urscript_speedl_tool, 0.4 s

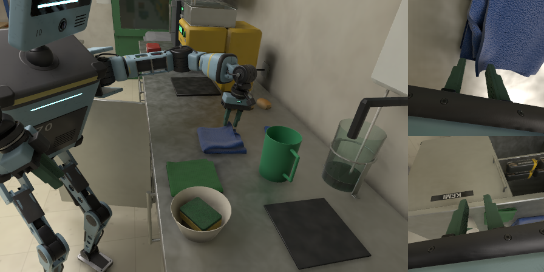R -309 437 488, 44 89 16, -33 0 94, 26. L 149 526 980, -14 99 -4, -97 -15 -20, 34. Camera 568, 4 52 85, 100 -8 0

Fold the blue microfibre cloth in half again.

speedl(in_tool([0.000, 0.000, 0.000, 0.00, 0.00, 0.00]), a=5) # right
rq_move(194) # right
speedl(in_tool([0.000, 0.000, 0.000, 0.00, 0.00, 0.00]), a=5) # left
rq_move(222) # left
